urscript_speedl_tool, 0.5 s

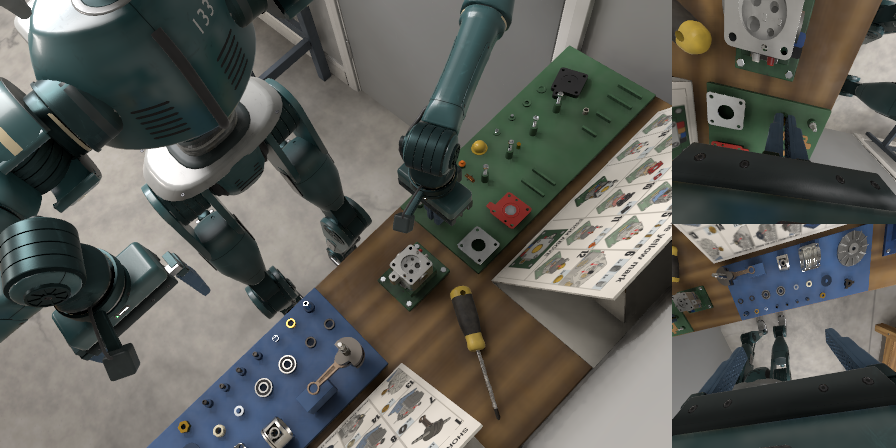R -333 590 162, 0 100 0, -74 0 -67, 110. L -3 849 389, 0 100 0, -68 0 73, 4. Base. Camera 888, -18 89 41, 98 20 0

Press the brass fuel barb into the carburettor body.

speedl(in_tool([0.000, 0.000, 0.000, 0.00, 0.00, 0.00]), a=5) # right
rq_move(0) # right
speedl(in_tool([0.008, -0.002, -0.049, 0.00, 0.00, 0.00]), a=5) # left
rq_move(254) # left
set_base([0.000, 0.000, 0.000])
